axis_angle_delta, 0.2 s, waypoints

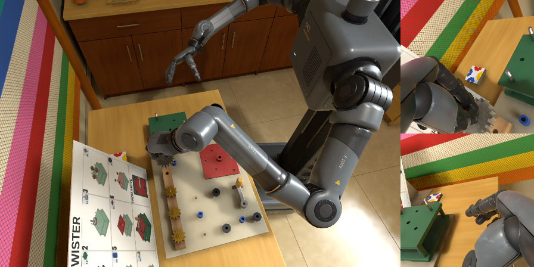R 526 -115 116, -9 80 -60, 100 9 -3, 96, tips 17 -13 122, 29 106 123, 6 107 125, -18 107 121. L 584 253 167, 0 0 -100, -94 34 0, 0, tips 17 -41 123, 24 -50 124, 6 -57 125, -14 -43 56. Base. Camera 508 615 827, -4 -55 -84, -100 4 2

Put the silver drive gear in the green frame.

right position: 0.0 0.0 0.0; thumb: 0.0 0.0 0.0
left position: -0.1 -2.9 0.6; rotation: 0.64 0.52 -0.57 0.1; thumb: 0.1 -1.4 -0.5; index: 0.0 0.4 -0.2; middle: 0.0 1.0 -0.5; ring: 0.0 0.0 0.0
base: 0.0 0.0 0.0
